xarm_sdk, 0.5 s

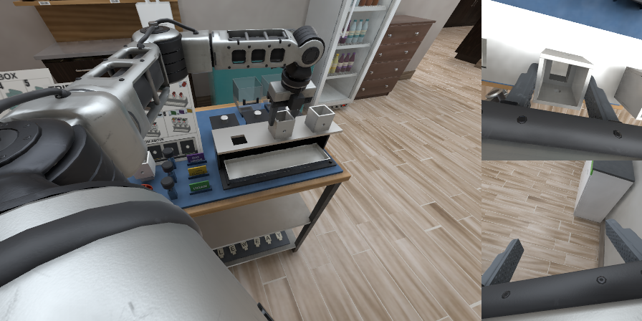R 413 -356 462, 77 -36 -53, -18 -92 36, 110. L 524 307 196, 11 18 -98, 87 -50 0, 57. Base. Head 45 46. Camera 97 57 511, 49 49 -72, 71 -71 0
right.set_servo_cartesian([413.3, -355.7, 461.6, 146.0, -50.1, 16.3])
right.set_gripper_position(850)
left.set_servo_cartesian([524.0, 306.7, 195.7, 179.9, -12.0, 60.0])
left.set_gripper_position(443)
base.move(0.0, 0.0, 0.0)
head.move(45.0, 46.0)

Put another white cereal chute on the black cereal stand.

right.set_servo_cartesian([413.2, -355.8, 461.6, 146.0, -50.1, 16.3])
left.set_servo_cartesian([523.6, 307.0, 195.0, 179.8, -12.0, 60.5])
left.set_gripper_position(559)
